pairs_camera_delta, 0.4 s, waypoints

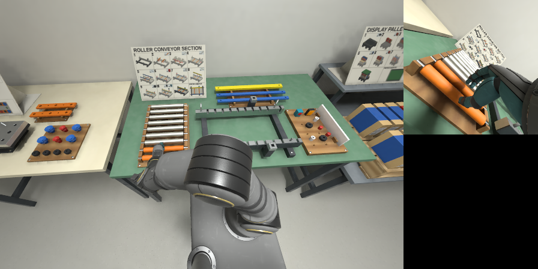R -181 88 661, -2 25 97, -6 -97 25, 32, tips 13 17 104, 20 61 105, 5 61 105. Base. Camera 1465, 0 -57 -82

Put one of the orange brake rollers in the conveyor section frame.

position x=-1 y=+6 z=+11 rotation rx=-0.2 ry=+0.0 rz=-0.1 grip=+1 thumb thumb_x=+0 thumb_y=+0 thumb_z=+0 index index_x=+0 index_y=+0 index_z=+0 middle middle_x=+0 middle_y=+0 middle_z=+0
